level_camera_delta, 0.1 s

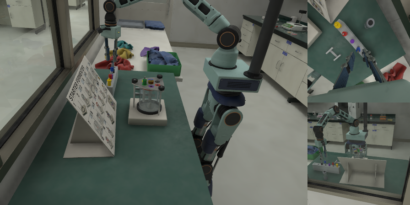R -213 453 1273, 0 100 0, -93 0 38, 33. Base. Camera 642, 4 50 87, 100 -8 0

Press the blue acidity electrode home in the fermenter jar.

R501515501500500500500
